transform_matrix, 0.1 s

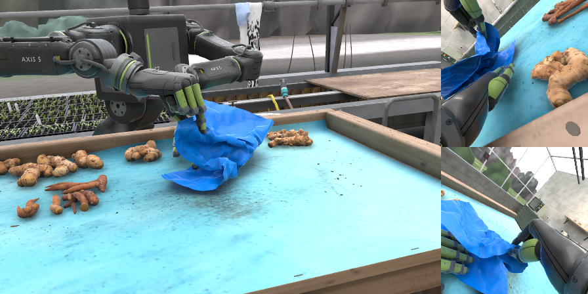R 480 -415 1004, 44 11 -89, 86 24 45, 0, tips 14 39 125, 17 50 125, 6 45 63, -10 43 56, -22 42 51. L 376 -295 873, 11 -10 -99, -70 70 -15, 30, tips 55 -104 74, 26 -142 99, 4 -155 101, -17 -143 99, -39 -123 85. Camera 843 -971 1181, -48 82 -31, 87 49 -5
right matrix: -0.262 0.861 0.436 0.480 0.965 0.238 0.111 -0.415 -0.008 0.450 -0.893 1.004; gripper: 0.000; thumb: 0.014 0.039 0.125; index: 0.017 0.050 0.125; middle: 0.006 0.045 0.063; ring: -0.010 0.043 0.056; little: -0.022 0.042 0.051
left matrix: -0.706 -0.700 0.111 0.376 -0.708 0.698 -0.103 -0.295 -0.005 -0.152 -0.988 0.873; gripper: 0.030; thumb: 0.055 -0.104 0.074; index: 0.026 -0.142 0.099; middle: 0.004 -0.155 0.101; ring: -0.017 -0.143 0.099; little: -0.039 -0.123 0.085

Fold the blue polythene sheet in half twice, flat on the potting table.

right matrix: -0.271 0.855 0.441 0.475 0.963 0.243 0.120 -0.416 -0.005 0.457 -0.889 0.999; thumb: 0.017 0.059 0.117; index: 0.020 0.032 0.118; middle: 0.006 0.044 0.063
left matrix: -0.706 -0.700 0.105 0.376 -0.708 0.699 -0.098 -0.295 -0.005 -0.143 -0.990 0.872; gripper: 0.029; thumb: 0.055 -0.103 0.075; index: 0.027 -0.141 0.100; middle: 0.004 -0.154 0.102; ring: -0.018 -0.143 0.099; little: -0.039 -0.122 0.086
